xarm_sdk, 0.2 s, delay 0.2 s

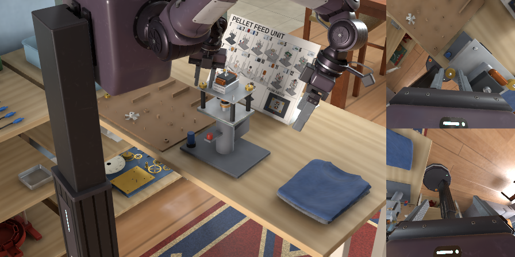R 271 -440 1208, -36 17 -92, -73 -67 16, 110. L 360 87 1024, -8 13 -99, 77 -62 -14, 33. Base. Camera -537 -1252 1914, 45 70 -55, 84 -55 -1
right.set_servo_cartesian([271.0, -439.7, 1207.9, 170.0, 21.7, -51.2])
right.set_gripper_position(850)
left.set_servo_cartesian([359.5, 87.2, 1024.0, -171.7, -3.2, 50.9])
left.set_gripper_position(253)
base.move(0.0, 0.0, 0.0)

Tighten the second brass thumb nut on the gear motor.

right.set_servo_cartesian([270.9, -438.6, 1208.4, 169.9, 21.7, -51.2])
left.set_servo_cartesian([357.9, 87.0, 1023.1, -179.8, 0.0, 51.0])
base.move(-0.1, -0.1, 0.0)
